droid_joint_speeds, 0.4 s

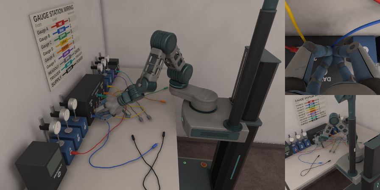R joints 30 -84 32 126 42 -13 4, 635 134 920, 81 1 -59, 41 71 58, 2, tips 0 -11 154, 10 0 154, 0 9 154, -9 0 154. Torso joints 592. Base. Camera 287 956 1566, 11 -85 -52, -99 -13 0

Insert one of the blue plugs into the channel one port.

[-0.01, 0.11, 0.04, -0.10, -0.07, -0.01, -0.12, 1.00, 0.000, 0.003, -0.002, -0.003, 0.000, -0.001, 0.000, -0.004, -0.001, 0.002, 0.000, 0.001, 0.000, 0.000, 0.000, 0.000]
